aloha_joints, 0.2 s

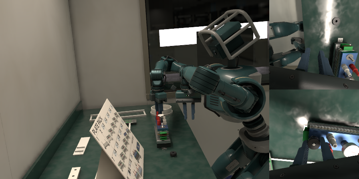R joints 109 31 -97 112 -74 86 -121, 388 -79 897, 1 0 -100, -35 94 0, 29. L joints 124 43 -95 137 -60 85 168, 262 125 936, 0 0 -100, 97 -23 0, 22. Torso joints 254. Base. Camera 462 1409 1365, 3 -98 -21, -100 -1 -8
[2.157, 0.745, -1.660, 2.386, -1.048, 1.480, 2.931, 0.20, 1.906, 0.538, -1.699, 1.950, -1.292, 1.506, -2.119, 0.26, 0.254, 0.000, 0.000, 0.000]

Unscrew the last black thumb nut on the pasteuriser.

[2.157, 0.743, -1.660, 2.386, -1.048, 1.479, 2.933, 0.20, 1.877, 0.542, -1.667, 1.951, -1.302, 1.534, -2.578, 0.00, 0.255, 0.000, 0.000, 0.000]
